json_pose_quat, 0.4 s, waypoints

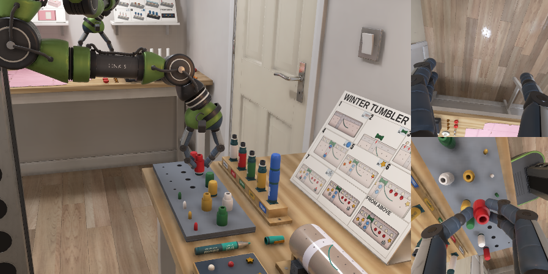R 372 -255 109, -5 1 -100, -95 31 5, 16, tips 0 -16 145, 12 17 146, -12 17 146. L 253 741 238, 0 0 -100, -100 0 0, 126, tips 0 75 145, 12 -74 147, -12 -74 147. Base. Camera 22 -1178 519, 34 88 -33, 93 -36 2
{"right": {"position": [0.372, -0.255, 0.109], "rotation": [0.016, 0.587, -0.809, -0.018], "gripper": 0.016, "thumb": [0.000, -0.016, 0.145], "index": [0.012, 0.017, 0.146], "middle": [-0.012, 0.017, 0.146]}, "left": {"position": [0.253, 0.741, 0.238], "rotation": [0.001, 0.707, -0.707, 0.000], "gripper": 0.126, "thumb": [0.000, 0.075, 0.145], "index": [0.012, -0.074, 0.147], "middle": [-0.012, -0.074, 0.147]}, "base": [0.000, 0.000, 0.000]}

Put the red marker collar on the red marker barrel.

{"right": {"position": [0.509, -0.167, 0.144], "rotation": [0.026, 0.674, -0.738, -0.030], "gripper": 0.001, "thumb": [0.000, -0.005, 0.140], "index": [0.012, 0.007, 0.142], "middle": [-0.012, 0.008, 0.144]}, "left": {"rotation": [0.001, 0.707, -0.707, -0.001]}}
